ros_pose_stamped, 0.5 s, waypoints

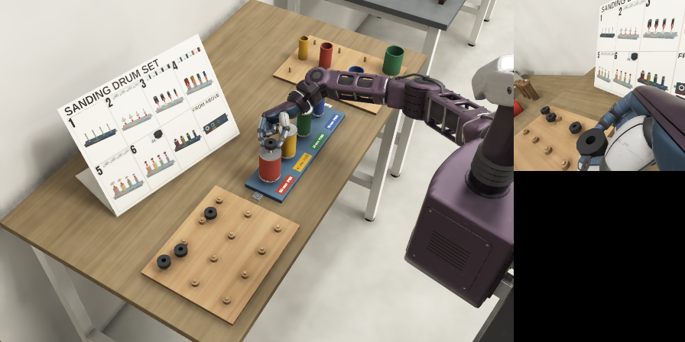R 563 -72 127, -46 74 -49, 86 52 -2, 16, tips 13 19 104, 13 57 106, 5 38 53, -9 36 47, -18 35 43. Base. Camera -70 662 1107, 45 -49 -74, -74 -67 0
pose: {position: {x: 0.5625, y: -0.0723, z: 0.1275}, orientation: {x: -0.429, y: -0.748, z: -0.240, w: 0.447}}
gripper: {position: 0.0159}
thumb: {thumb_x: 0.0126, thumb_y: 0.0190, thumb_z: 0.1041}
index: {index_x: 0.0132, index_y: 0.0570, index_z: 0.1055}
middle: {middle_x: 0.0054, middle_y: 0.0379, middle_z: 0.0527}
ring: {ring_x: -0.0086, ring_y: 0.0359, ring_z: 0.0468}
little: {little_x: -0.0185, little_y: 0.0355, little_z: 0.0429}
base: {forward: 0.0000, left: 0.0000, turn_left: 0.000}

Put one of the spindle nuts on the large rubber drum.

pose: {position: {x: 0.5622, y: -0.0724, z: 0.1189}, orientation: {x: -0.428, y: -0.748, z: -0.242, w: 0.446}}
gripper: {position: 0.0005}
thumb: {thumb_x: 0.0146, thumb_y: 0.0350, thumb_z: 0.1001}
index: {index_x: 0.0153, index_y: 0.0389, index_z: 0.0994}
middle: {middle_x: 0.0054, middle_y: 0.0380, middle_z: 0.0527}
ring: {ring_x: -0.0087, ring_y: 0.0360, ring_z: 0.0465}
little: {little_x: -0.0182, little_y: 0.0355, little_z: 0.0430}
base: {forward: -0.0004, left: 0.0000, turn_left: 0.000}
